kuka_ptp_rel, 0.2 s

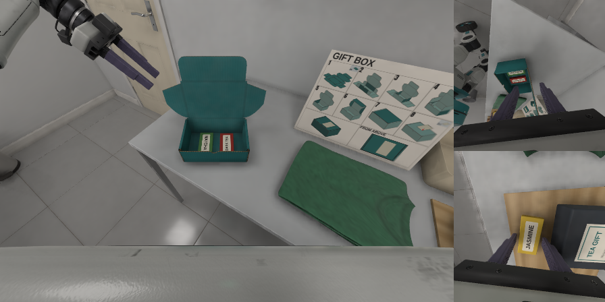R joints 91 140 -103 113 75 -82 109, 49 -637 31, -13 -12 -98, 72 -69 -1, 68. L joints 90 35 -66 43 110 -100 -76, 603 237 238, -1 -62 -79, 100 -1 0, 57. Torso joints 330. Base. Head 0 54. Camera 143 0 489, 58 0 -81, 0 -100 0

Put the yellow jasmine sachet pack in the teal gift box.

R: PTP_REL {A1 0.34, A2 -0.36, A3 -1.71, A4 -0.49, A5 -0.74, A6 1.30, A7 0.24}
R: GRIP(67.3)
